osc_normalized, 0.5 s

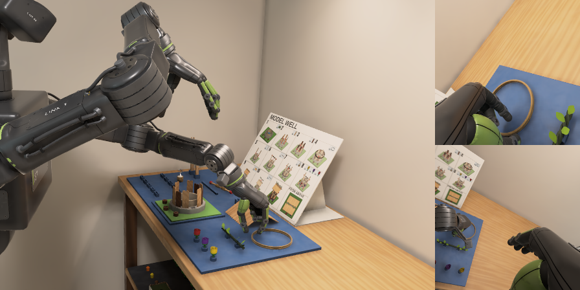R 426 8 393, 0 0 -100, 100 0 0, 96, tips 15 -12 123, 21 106 124, 4 106 125, -13 107 122, -28 104 102. L 631 133 39, 0 0 -100, -97 24 0, 11, tips 15 -28 124, 15 -65 126, 6 -44 74, -10 -40 66, -21 -39 60. Base. Camera 330 -1023 601, 16 95 -26, 99 -15 4

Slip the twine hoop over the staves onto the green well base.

[0.000, 0.000, 0.000, 0.000, 0.000, 0.000, -1.00, 0.000, 0.000, 0.000, 0.000, 0.000, 0.000, 0.000, 0.000, 0.000, 0.000, 0.000, 0.000, 0.000, 0.000, 0.000, -0.007, 0.007, -0.067, 0.000, 0.000, 0.000, 0.77, 0.000, 0.000, 0.000, 0.000, 0.000, 0.000, 0.000, 0.000, 0.000, 0.000, 0.000, 0.000, 0.000, 0.000, 0.000, 0.000, 0.000, 0.000]
